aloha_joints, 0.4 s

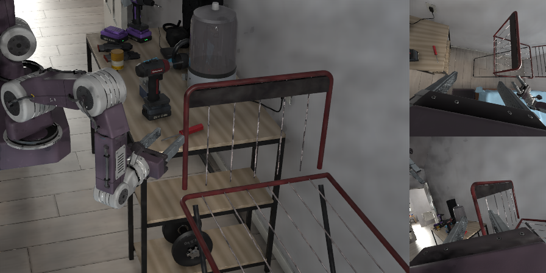R joints 59 61 121 77 94 -1, 398 -260 1113, 72 69 7, 69 -72 -1, 60. L joints 5 -13 97 19 74 167, 375 130 1355, 39 -28 -88, -17 -96 23, 110. Torso joints 771. Camera -30 -1735 2026, 29 81 -51, 95 -31 4
[0.084, -0.231, 1.697, 0.335, 1.294, 2.907, 1.00, 1.036, 1.061, 2.105, 1.341, 1.633, -0.019, 0.55, 0.771]

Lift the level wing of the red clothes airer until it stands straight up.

done
